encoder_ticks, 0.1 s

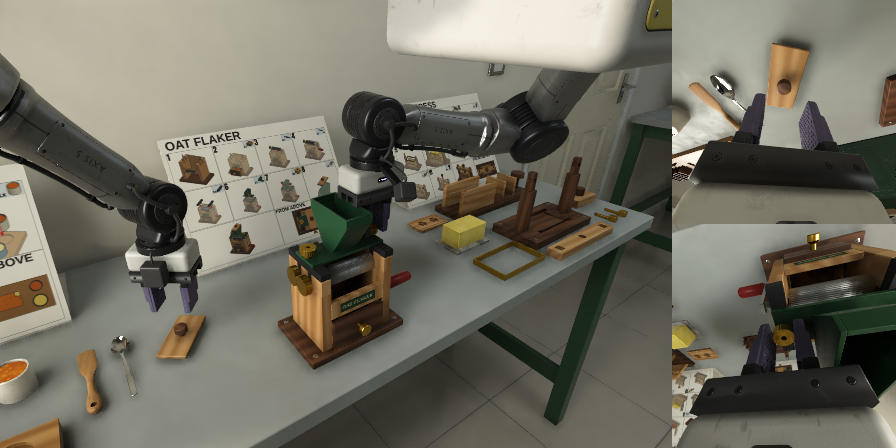R joints 30 19 -76 116 -145 103 84, 285 -6 1040, 0 0 -100, 1 100 0, 25. L joints 70 44 -128 93 -116 42 -149, 411 298 936, 0 0 -100, -59 -81 0, 44. Torso joints 699. Base. Camera -189 381 1349, 74 -50 -45, -56 -83 -1
2390,2260,1179,3365,395,3217,2999,25,2847,2544,590,3109,729,2521,350,44,699,0,0,2048

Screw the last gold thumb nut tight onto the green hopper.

2390,2260,1179,3365,395,3217,2998,40,2847,2544,590,3109,729,2521,350,44,699,0,0,2048
